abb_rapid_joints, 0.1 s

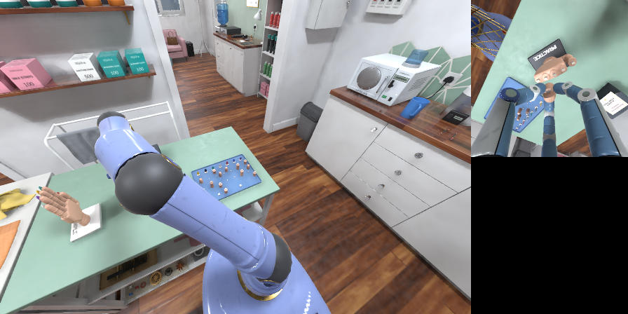R joints -58 37 -43 78 24 75 7, 508 267 217, 0 -1 -100, 99 13 0, 16, tips 0 -15 146, 13 8 146, -15 8 146. Torso joints 526. Base. Camera 13 117 731, 62 -30 -72, -43 -90 0
MoveAbsJ [-57.9,36.6,-42.9,77.9,24.3,74.9,7.1], vmax, fine, tool0;
g_MoveTo 15.5;
Set_thumb [0.0,-15.3,146.0];
Set_index [13.3,7.9,146.3];
Set_middle [-14.5,7.9,146.0];
Set_torso [526.1];
Set_base [0.0,0.0,0.0];

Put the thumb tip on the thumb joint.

MoveAbsJ [-55.2,42.1,-39.1,67.9,25.7,78.0,0.9], vmax, fine, tool0;
g_MoveTo 0.9;
Set_thumb [0.0,-7.5,142.6];
Set_index [2.1,1.6,140.1];
Set_middle [-3.4,2.5,140.5];
